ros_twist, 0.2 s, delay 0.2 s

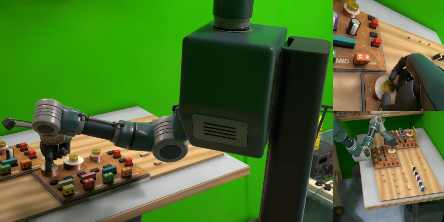R 560 -138 40, 0 0 -100, 42 -91 0, 15, tips 17 26 107, 17 67 108, 6 43 74, -10 40 66, -22 39 60. Base. Camera -150 931 705, 31 -88 -36, -94 -35 4

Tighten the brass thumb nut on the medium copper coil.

twist: {linear: {x: 0.000, y: 0.000, z: 0.000}, angular: {x: 0.00, y: 0.00, z: 0.08}}
gripper: {position: 0.011}
thumb: {thumb_x: 0.000, thumb_y: 0.030, thumb_z: -0.005}
index: {index_x: -0.004, index_y: -0.003, index_z: -0.003}
middle: {middle_x: 0.000, middle_y: 0.000, middle_z: 0.000}
ring: {ring_x: 0.000, ring_y: 0.000, ring_z: 0.000}
little: {little_x: 0.004, little_y: 0.000, little_z: -0.005}
cmd_vel: {linear: {x: 0.000, y: 0.000}, angular: {z: 0.00}}
